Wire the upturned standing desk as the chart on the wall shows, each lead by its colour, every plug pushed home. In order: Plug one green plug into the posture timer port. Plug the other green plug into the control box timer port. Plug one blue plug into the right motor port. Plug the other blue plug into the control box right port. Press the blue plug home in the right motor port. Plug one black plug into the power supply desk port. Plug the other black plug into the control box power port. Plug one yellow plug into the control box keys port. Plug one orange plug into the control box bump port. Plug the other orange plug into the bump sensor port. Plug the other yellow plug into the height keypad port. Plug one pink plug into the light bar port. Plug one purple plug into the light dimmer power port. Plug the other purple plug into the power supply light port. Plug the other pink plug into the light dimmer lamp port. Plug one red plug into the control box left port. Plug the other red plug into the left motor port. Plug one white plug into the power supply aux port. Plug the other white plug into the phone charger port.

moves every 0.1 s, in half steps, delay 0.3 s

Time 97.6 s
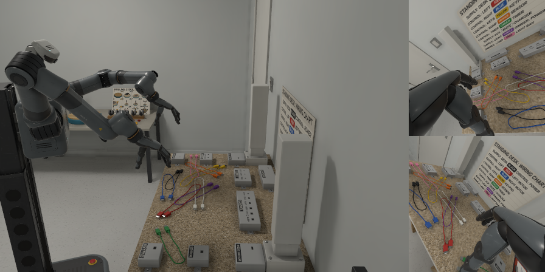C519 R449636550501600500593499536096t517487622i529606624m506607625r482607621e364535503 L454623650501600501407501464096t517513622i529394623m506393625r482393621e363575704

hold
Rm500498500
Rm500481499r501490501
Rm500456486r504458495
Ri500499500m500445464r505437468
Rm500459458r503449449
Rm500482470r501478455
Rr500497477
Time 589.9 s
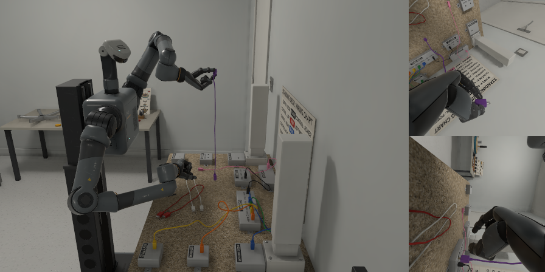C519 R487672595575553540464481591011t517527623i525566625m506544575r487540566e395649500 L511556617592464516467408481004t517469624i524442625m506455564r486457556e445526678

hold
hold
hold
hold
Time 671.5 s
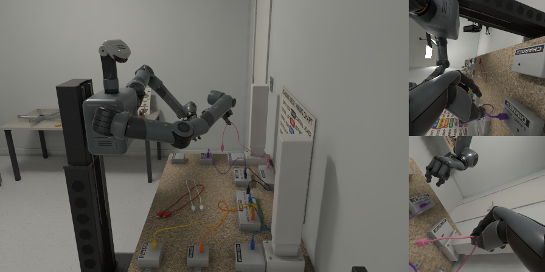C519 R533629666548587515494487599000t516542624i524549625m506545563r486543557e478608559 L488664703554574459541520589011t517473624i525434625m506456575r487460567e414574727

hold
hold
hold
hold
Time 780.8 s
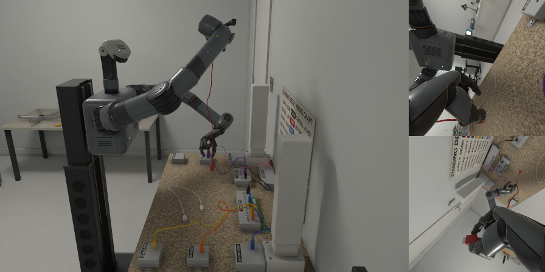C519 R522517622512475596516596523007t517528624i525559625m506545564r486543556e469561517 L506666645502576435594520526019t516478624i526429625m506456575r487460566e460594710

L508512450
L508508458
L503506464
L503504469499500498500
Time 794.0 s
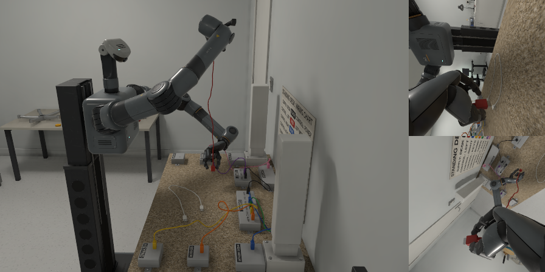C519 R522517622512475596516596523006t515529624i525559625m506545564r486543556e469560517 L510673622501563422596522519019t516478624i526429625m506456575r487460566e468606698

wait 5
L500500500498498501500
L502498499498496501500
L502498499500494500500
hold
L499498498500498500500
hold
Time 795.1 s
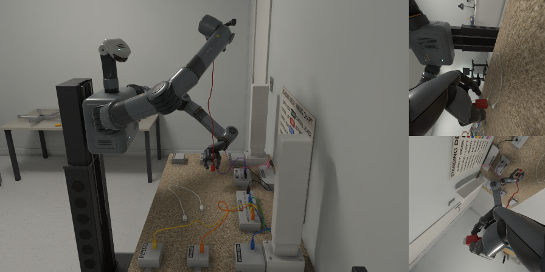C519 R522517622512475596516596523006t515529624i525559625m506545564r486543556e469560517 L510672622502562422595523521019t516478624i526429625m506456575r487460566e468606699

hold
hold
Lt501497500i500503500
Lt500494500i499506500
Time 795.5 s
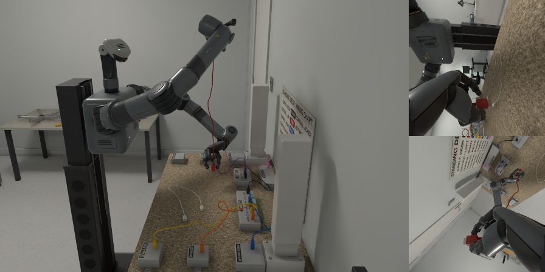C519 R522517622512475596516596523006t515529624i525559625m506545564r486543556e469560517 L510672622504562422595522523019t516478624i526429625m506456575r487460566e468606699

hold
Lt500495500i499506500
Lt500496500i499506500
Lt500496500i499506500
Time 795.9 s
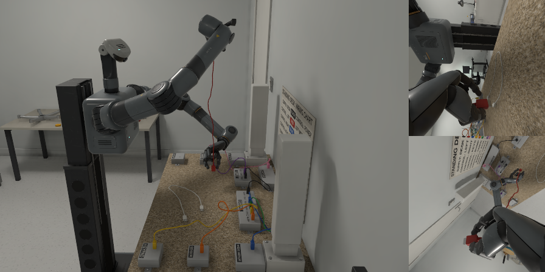C519 R522517622512475596516596523006t515529624i525559625m506545564r486543556e469560517 L510672622504562422595522523015t517475624i525432625m506456575r487460566e468606699

Lt500498500i499504499
Lt501489497i499512496m500500498r500500499
Lt502481494i498519492m500500497r500500497
Lt503478493i498521491m500500497
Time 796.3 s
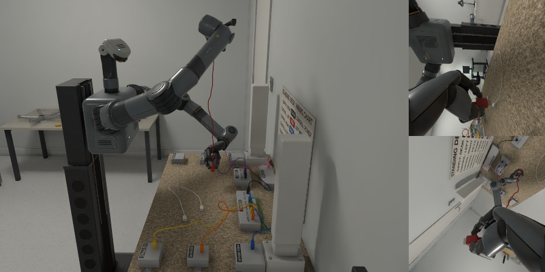C519 R522517622512475596516596523006t515529624i525559625m506545564r486543556e469560517 L510672622504562422595522523007t516471624i525438626m506456575r487460566e468606699

Lm500500497r500500497
Lm500500497r500500497
Lm500500497
Lm500500497r500500497
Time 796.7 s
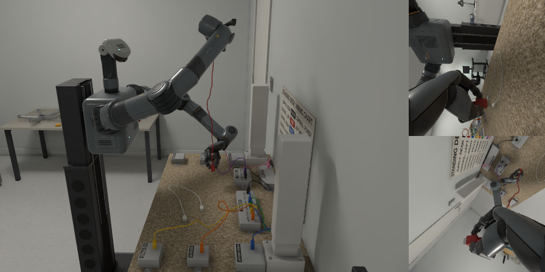C519 R522517622512475596516596523006t515529624i525559625m506545564r486543556e469560517 L510672622504562422595522523005t515469623i525440625m506456573r487460564e468606699

hold
Lm500500497r500499497
hold
Lm500500497r500499498
hold
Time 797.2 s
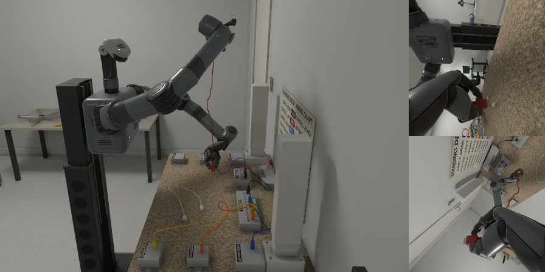C519 R522517622512475596516596523006t515529624i525559625m506545564r486543556e469560517 L510672622504562422595522523004t513469623i525441625m506456567r487459559e468606699

hold
Lm500499499r500499499
hold
hold
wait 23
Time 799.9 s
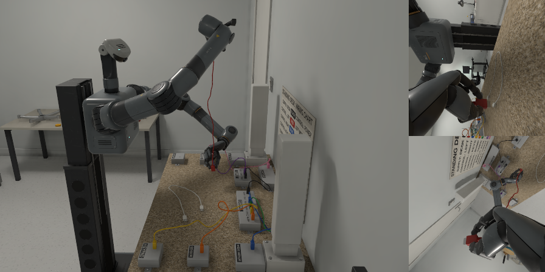C519 R522517622512475596516596523006t515529624i525559625m506545564r486543556e469560517 L510672622504562422595522523005t513469623i525441625m506455563r486457556e468606699

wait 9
R506512493
R512528487501500502500
R519546478502502506500
R526558473505506509500 L500500500
R532566466509510513500 L500496506
R533570464512512519500 L501490515500498500500
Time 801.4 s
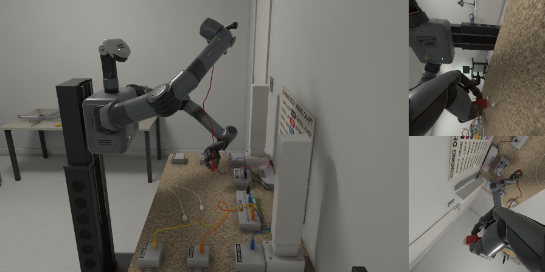C519 R524521621513474596515596524006t515529624i525559625m506545564r486543556e469562516 L510672622504562422595522523005t513469623i525441625m506455563r486457556e468606699

R532570466514514525500 L502484523500496500500
R531568469515514527500 L503482529500494500500
R529564470515516527500 L504478533501490502500
R528560472515516527500 L506476538501488502500
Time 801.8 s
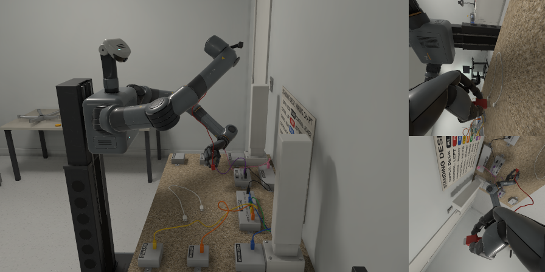C519 R531535613523469592506595530006t515529624i525559625m506545564r486543556e468572508 L511671624505562422595522524005t513469623i525441625m506455563r486457556e467605700

R527554475515516527500 L506474543501486502500
R526550477515516527500 L506474545499482503500
R524548478515516527500 L508474544499480503500
R524548478515516527500 L510474543501478502500
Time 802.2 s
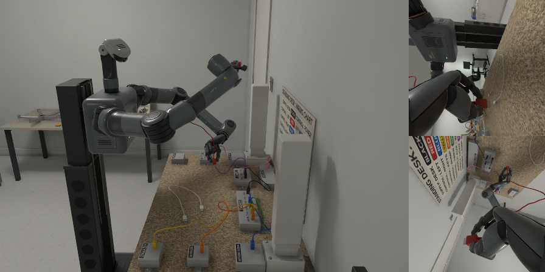C519 R538549606540466585491591541006t515529624i525559625m506545564r486543556e465581501 L512666631510563423592523531005t513469623i525441625m506455563r486457556e463602706

R522546479515516527500 L510476541501476502500
R521544481515516527500 L510478541499476503500
R519542482515518527500 L511476541499474503500
R520542484515518527500 L511476539501474504500
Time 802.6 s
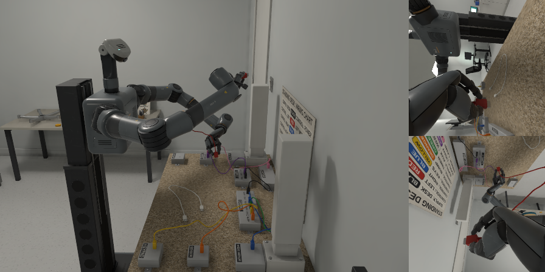C519 R544560601557466575480583553007t515529624i525559625m506545564r486543556e462587497 L514660640521563426586524545005t513469623i525441625m506455563r486457556e457598712

R520542484515516527500 L511476539501472504500e466470522
R520540484515516527500 L511474541501472502500
R520540484515516527500 L512476542499472503500
R518540485515516527500 L513478540500472504500
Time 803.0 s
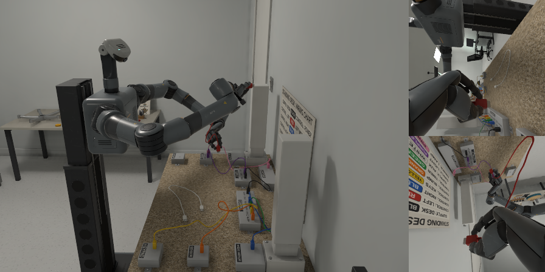C519 R549569597572471563472571564007t515529624i525559625m506545564r486543556e460590495 L517656649533564431575526561005t513469623i525441625m506455563r486457556e449594718

R518540486515516527500 L515478539501470504500
R518540486515516527500 L517478538501470502500
R518538486515518527500 L516480537501470502500
R518538485515518527500 L516480537500470504500
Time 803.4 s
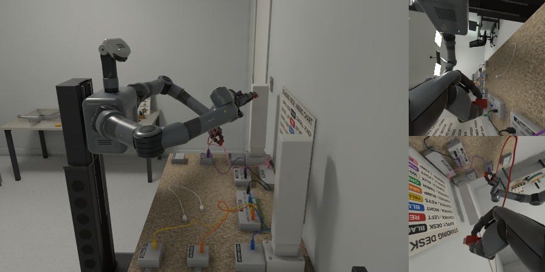C519 R553579593584481551467557575007t515529624i525559625m506545564r486543556e458591493 L520650657546566440559528576005t513469623i525441625m506455563r486457556e442588722

R516540485516516526500t502511497i499489496 L519482538501470504500
R515540488516516526500i499490497 L523482536501470502500
R515542488515518527500t502510498 L524484536501470502500
R516540485514518525500t503511497i499489496 L525486537501470502500
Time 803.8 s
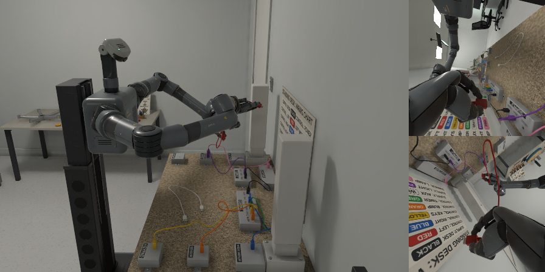C519 R557588589592493538468541585007t515529624i525559625m506545564r486543556e457591493 L524646665556567452540529587005t513469623i525441625m506455563r486457556e435584725

R514542486515516527500t502510498 L524486540501470502500
R514544486515516527500 L526490539500470504500
R514542486515516527500t503512497i499489496 L528494539501472504500
R514544486515516527500t503511498 L531500535501472502500
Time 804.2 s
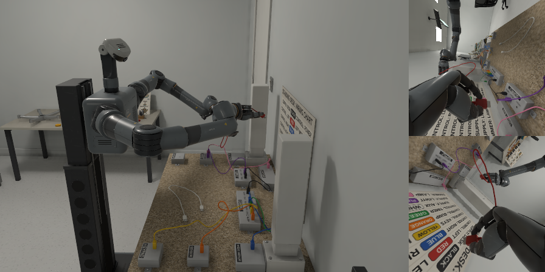C519 R560598586596507526473525593006t515529623i525559625m506545564r486543556e457590493 L530643673564569466519528594005t513469623i525441625m506455563r486457556e430581726

R512548487515516527500 L530506533501474502500
R510550487515516527500 L529514532501476502500
R506552489515516527500 L530522529501480502500
R506554487515516527500 L530528523501484502500
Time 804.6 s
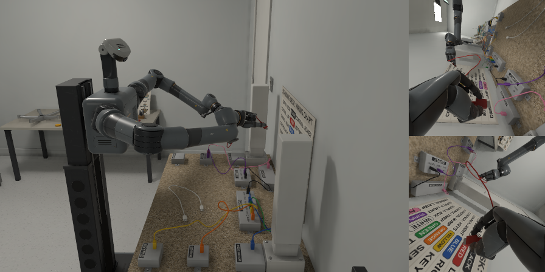C519 R563608583596524516481509598006t515529624i525558625m506545564r486543556e458588493 L537642681568571480498528596005t513469623i525441625m506455563r486457556e428580726

R506558487515518527500 L527534520501486502500
R505562490515518527500 L522540517500488500500
R500566489515516527500 L517544515502492499500
R495572487515516527500 L513546510
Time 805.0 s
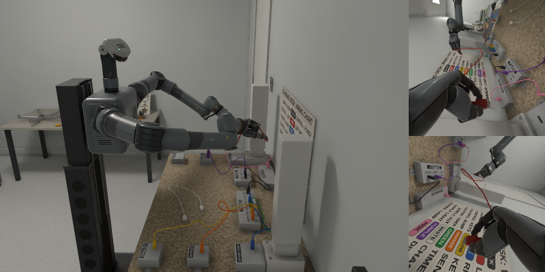C519 R564620580591541509492495600006t515529624i525558625m506545564r486543556e459588494 L543647687569572490485528595005t513469623i525441625m506455563r486457556e431582726

R487580488514516525500 L508546505500496500500e517522494
R481584490512514521500 L506550504
R474588493511512517500 L505548502
R472584494508510516500 L505548502
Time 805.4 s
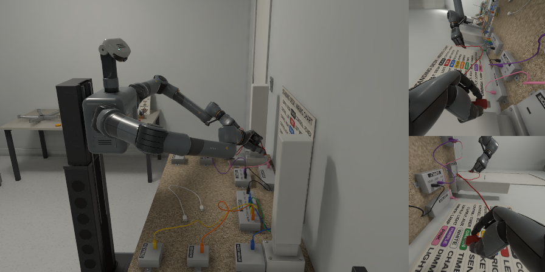C519 R564635578581558503507484598006t515529624i525558625m506545564r486543556e460589495 L547657690569572494480528594005t513469623i525441625m506455563r486457556e434588725

R468586500506506510500 L505546502
R466586500505504507500 L503544501
R468584501t503512497i499489496 L503542501
R475576501501502502500 L502538499
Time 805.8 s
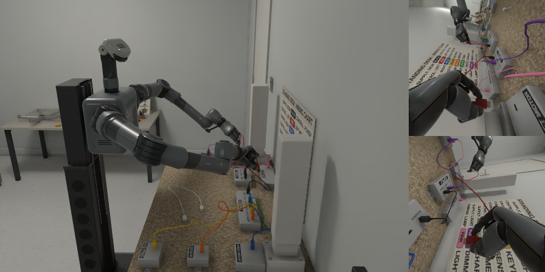C519 R558654576574568502518478596006t515529624i525558625m506545564r486543556e458598494 L548668691569572494479528594005t513469623i525441625m506455563r486457556e438594724

R481568501t503511497 L502532499
R488556502 L501526502
R494542502 L501520502
R498528501 L500516500
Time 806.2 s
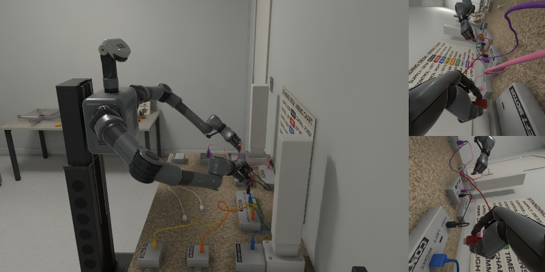C519 R551672577572570502520477595006t515529624i525558625m506545564r486543556e454614495 L549677691569572494479528594005t513469623i525441625m506455563r486457556e440600723

R498514501
hold
hold
L498500501
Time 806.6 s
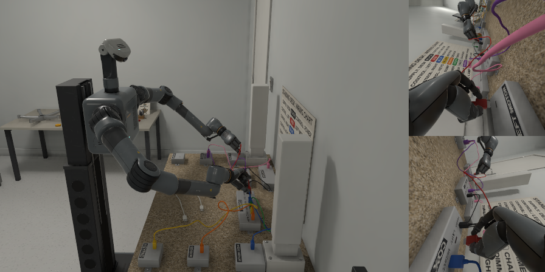C519 R550680577572570502520477595006t515529624i525558625m506545564r486543556e450623497 L549681691569572494479528594005t513469623i525441625m506455563r486457556e441603722

hold
hold
hold
R501498502
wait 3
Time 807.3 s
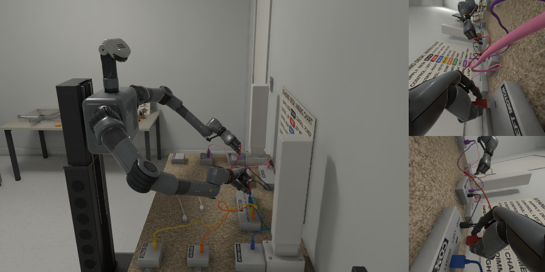C519 R550680577572570502520477595006t515529624i525558625m506545564r486543556e450624497 L549681691569572494479528594005t513469623i525441625m506455563r486457556e441604722

R500502500503500503500 L500502500498500501500
R500504500505502507500 L500506500494500500500
R500508500505502509500 L501508502489500500500
R502508499508504510500 L499510503487500501500
R502510499508504510500 L501508502487500501500
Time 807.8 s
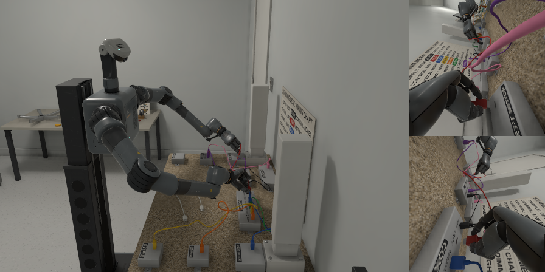C519 R550680577571571503520476595006t515529624i525558625m506545564r486543556e450624497 L549681691569572493479529593005t513469623i525441625m506455563r486457556e441604721

R501508497508504510500 L500506500492500501500
R502508499506502510500 L500504500496500500500
R502506499505502507500
R500504500503502503500
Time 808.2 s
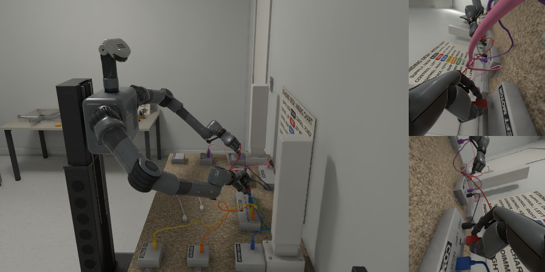C519 R550683577566575505525473593006t515529624i525558625m506545564r486543556e451624498 L549683691568572487479537591005t513469623i525441625m506455563r486457556e442607720

hold
hold
hold
hold
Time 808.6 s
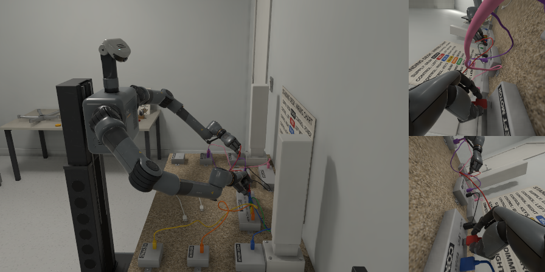C519 R551684578562578506527471592006t515529624i525558625m506545564r486543556e452624499 L549684691569571486479538590005t513469623i525441625m506455563r486457556e442608720

R500500500497506503500 L498500501504494499500
R500500500496510506500 L496502500507492497500
Rt503512497 L496502500507494497500
Rt503511498 L498502501
R499502498 L500502500
R501504497 L500504500
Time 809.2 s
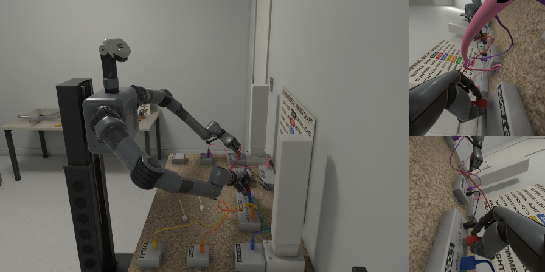C519 R551684577561579503531473591006t515529624i525558625m506545564r486543556e454620498 L549684691570571490476536590005t513469623i525441625m506455563r486457556e441607721

R502506499 L500504500
R500506500 L500506500
Rt503512497
Rt504514496i499487495 L500504500
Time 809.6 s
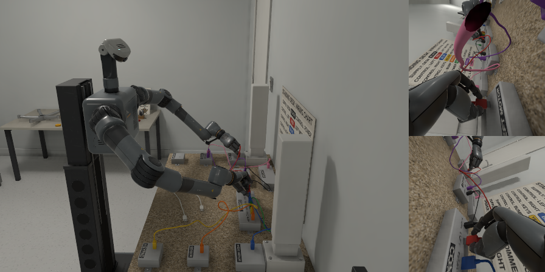C519 R550684577560580502532473591006t515529624i525558625m506545564r486543556e454620498 L549684691570571492475534591005t513469623i525441625m506455563r486457556e440608721

Rt504516495i499485494
Rt504518495i499483493
Rt504523492i498478490 Lt508476492i498524490
R501506497t506532487i497469483r500500501 L501506502501500502500t509469487i498531484
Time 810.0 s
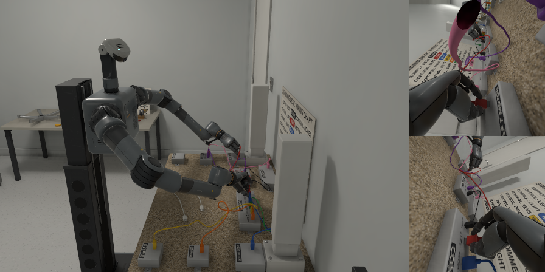C519 R550685577561579502532473591006t514529624i525559625m506545564r486543556e454621499 L549685691570571492476534591004t513469623i525441625m506455563r486457556e440608721

R501508497t507534486i497467482 L501508502t509468486i498532483
R502510495498502501500 L501510504499500503500t509468486i497532482
R503512492 L501512504500500504500
R503514492 L502514506
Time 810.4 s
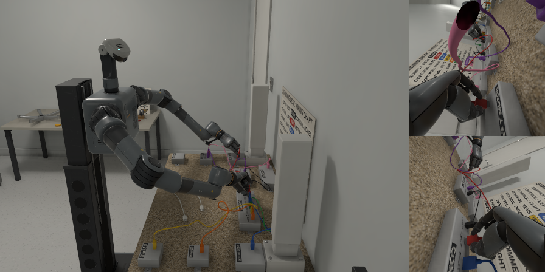C519 R550685577561580503532473591004t513531623i525558625m506545564r486543556e454621499 L548685691570571492476534591004t512468623i525441625m506455563r486457556e440608721

R505516492 L503516507
R506518489t510532486i497465481r500500499 L503518507
R506520489 L502520510502498506500
R505524490 L502522510t512471488
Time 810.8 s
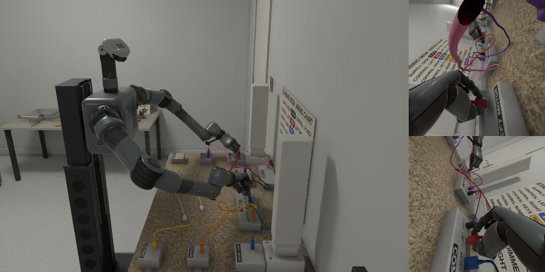C519 R550685578561579502532473591002t510533622i525559625m506545564r486543557e454622499 L548685691569572491476535591002t511466622i525440625m506455563r486457556e441608720

R505526490 L504524511
R506526489 L504526511
R507528491 L504526509502500506500
L504526509
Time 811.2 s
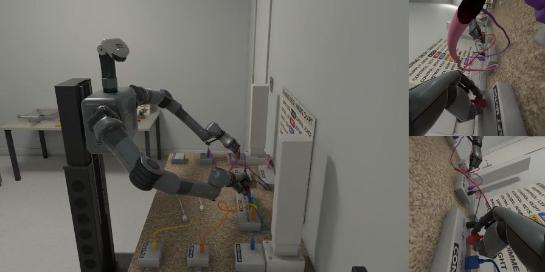C519 R550686577561579503532472591001t510535622i525560626m506545564r486543556e453623500 L548686691569572491475535590002t510465622i525439625m506455563r486457556e442609720

hold
L505520509503498503500t512473489i497535481
hold
hold
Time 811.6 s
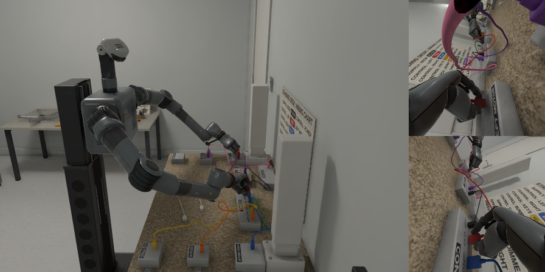C519 R550687577561579503532472591000t509537621i525561626m506545564r486543556e453624500 L548687691568573491475534590001t511464622i525439625m506455563r486457556e442609719

hold
hold
hold
hold
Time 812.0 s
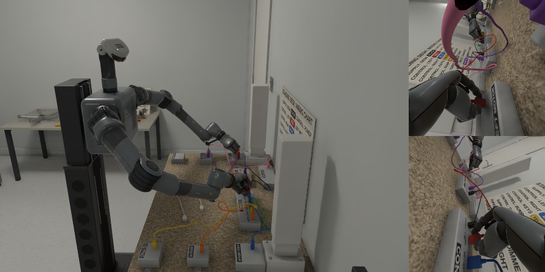C519 R550687577561579503532472591000t509537621i525561626m506545564r486543556e453624500 L548687691568573491475534590002t512465622i525439625m506455563r486457556e442609719

R509522486
R510522481
R510524481 Lt512472488
R509524479
R510526481i497461479
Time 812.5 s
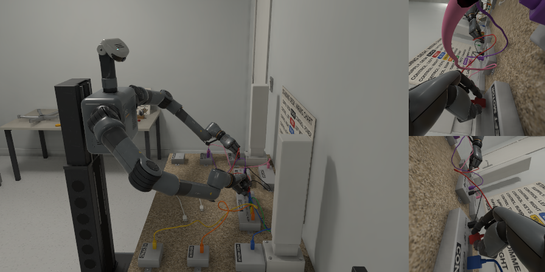C519 R550687577561579503532472591000t509537621i525561626m506545564r486543556e453624500 L548687691568573491475534590002t512465622i525439625m506455563r486457556e442609720

hold
hold
L505520507
R511524483499502503500
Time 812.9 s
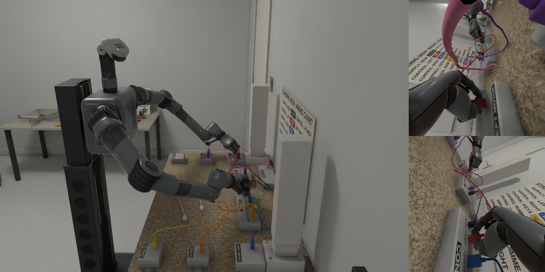C519 R550687577561579503531472591000t509538621i525562627m506545564r486543556e452625500 L548687692568573491475534590002t512465622i525439625m506455563r486457556e442609720

R509522486501502502500
R508518486503502501500
R508516486505502502500 Lt512472488i497536480
R508514488507502502500
